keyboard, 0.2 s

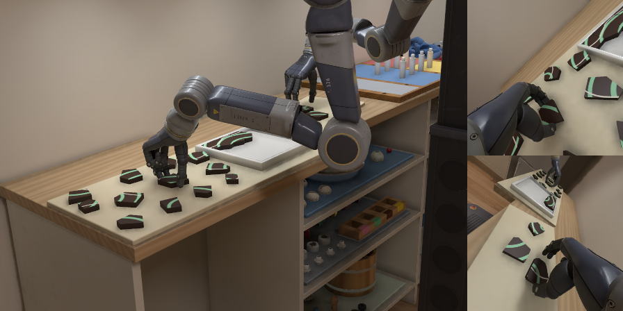R 191 485 1820, -1 100 -1, -74 -1 -68, 64, tips 15 8 124, 23 86 126, 6 87 126, -10 40 66, -22 39 59. L -155 504 1277, -2 100 1, 67 2 -74, 42, tips 15 -17 124, 24 -75 125, 7 -74 125, -10 -40 59, -21 -40 53. Base. Camera 532, -1 34 94, 100 4 0

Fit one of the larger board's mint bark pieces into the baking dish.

L> d1 r11 w2 x15
